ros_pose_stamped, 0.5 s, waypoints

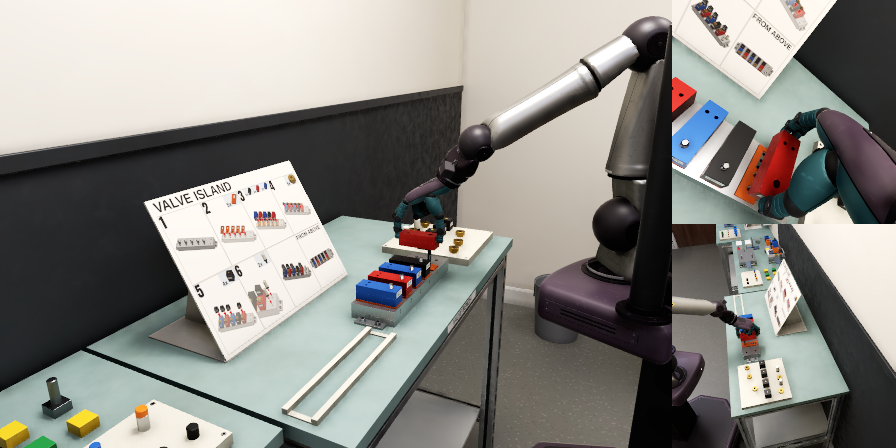R 368 279 108, 0 0 -100, 92 40 0, 79, tips 15 1 125, 24 95 125, 7 95 125, -10 43 56, -22 42 51. Base. Camera -401 1072 472, 77 -56 -29, -60 -80 -3
pose: {position: {x: 0.3683, y: 0.2787, z: 0.1075}, orientation: {x: -0.548, y: -0.836, z: -0.001, w: 0.001}}
gripper: {position: 0.0788}
thumb: {thumb_x: 0.0149, thumb_y: 0.0012, thumb_z: 0.1245}
index: {index_x: 0.0237, index_y: 0.0950, index_z: 0.1255}
middle: {middle_x: 0.0066, middle_y: 0.0949, middle_z: 0.1255}
ring: {ring_x: -0.0098, ring_y: 0.0430, ring_z: 0.0558}
little: {little_x: -0.0220, little_y: 0.0418, little_z: 0.0506}
base: {forward: 0.0000, left: 0.0000, turn_left: 0.000}

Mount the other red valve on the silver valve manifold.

pose: {position: {x: 0.3683, y: 0.2787, z: 0.1035}, orientation: {x: -0.548, y: -0.836, z: -0.001, w: 0.001}}
gripper: {position: 0.0639}
thumb: {thumb_x: 0.0157, thumb_y: 0.0235, thumb_z: 0.1242}
index: {index_x: 0.0229, index_y: 0.0845, index_z: 0.1265}
middle: {middle_x: 0.0065, middle_y: 0.0842, middle_z: 0.1253}
ring: {ring_x: -0.0099, ring_y: 0.0432, ring_z: 0.0557}
little: {little_x: -0.0213, little_y: 0.0410, little_z: 0.0513}
base: {forward: -0.0003, left: 0.0003, turn_left: 0.000}
